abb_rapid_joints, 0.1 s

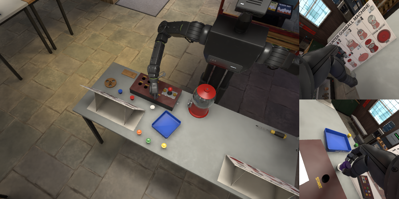R joints -49 48 11 114 66 -30 -35, 277 -346 933, 3 2 -100, 86 50 4, 22, tips 12 19 104, 20 53 105, 5 54 105, -8 36 47, -18 35 43. L joints -52 45 51 110 74 -55 -19, 294 531 1072, 0 0 -100, -100 0 0, 33, tips 13 -8 92, 13 -70 93, 5 -37 62, -8 -34 55, -18 -33 50. Torso joints 941. Base. Camera 982 -34 2090, -48 -25 -84, -46 89 0
T_ROB_R: MoveAbsJ [-48.5,47.9,10.6,113.8,66.0,-29.9,-34.7], vmax, fine, tool0;
T_ROB_R: g_MoveTo 21.7;
T_ROB_R: Set_thumb [12.1,19.5,104.4];
T_ROB_R: Set_index [19.8,53.4,104.8];
T_ROB_R: Set_middle [4.6,54.2,105.2];
T_ROB_R: Set_ring [-8.1,36.0,46.8];
T_ROB_R: Set_little [-18.2,34.6,43.1];
T_ROB_L: MoveAbsJ [-51.7,45.0,50.5,110.4,73.9,-54.8,-19.3], vmax, fine, tool0;
T_ROB_L: g_MoveTo 33.0;
T_ROB_L: Set_thumb [12.6,-8.1,92.0];
T_ROB_L: Set_index [12.5,-70.4,92.5];
T_ROB_L: Set_middle [4.7,-37.0,62.1];
T_ROB_L: Set_ring [-8.2,-33.7,55.3];
T_ROB_L: Set_little [-18.1,-32.9,50.3];
Set_torso [940.6];
Set_base [0.0,0.0,0.0];

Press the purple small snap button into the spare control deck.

T_ROB_R: MoveAbsJ [-55.4,47.7,10.6,112.3,71.9,-23.1,-42.7], vmax, fine, tool0;
T_ROB_R: g_MoveTo 6.7;
T_ROB_R: Set_thumb [11.9,31.7,101.4];
T_ROB_R: Set_index [19.4,48.9,103.4];
T_ROB_R: Set_middle [4.5,45.7,101.7];
T_ROB_R: Set_ring [-8.2,35.7,47.0];
T_ROB_R: Set_little [-17.7,33.8,43.8];
T_ROB_L: MoveAbsJ [-51.7,45.1,50.5,110.4,73.8,-54.8,-19.1], vmax, fine, tool0;
T_ROB_L: g_MoveTo 33.1;
T_ROB_L: Set_thumb [12.4,-8.5,91.8];
T_ROB_L: Set_index [12.5,-69.6,92.2];
T_ROB_L: Set_middle [4.7,-37.0,61.7];
T_ROB_L: Set_ring [-8.2,-33.8,54.8];
T_ROB_L: Set_little [-18.0,-32.9,50.3];
Set_base [0.0,0.1,0.0];
